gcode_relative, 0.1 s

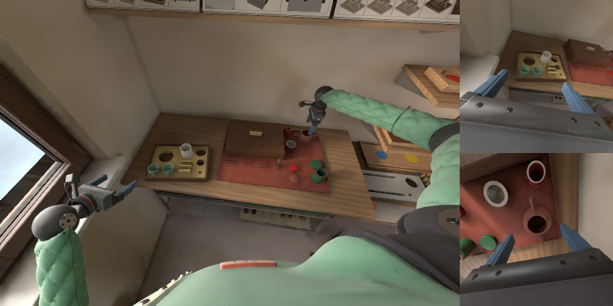R 776 -639 123, 0 0 -100, 93 -36 0, 93. L 532 294 287, 78 -37 -50, -43 -90 0, 110. Base. Head -13 52. Camera 131 -22 867, 60 -14 -79, -22 -97 0

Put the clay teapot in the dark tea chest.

T1 G91 G1 X0.3 Y-0.4 Z-5.1
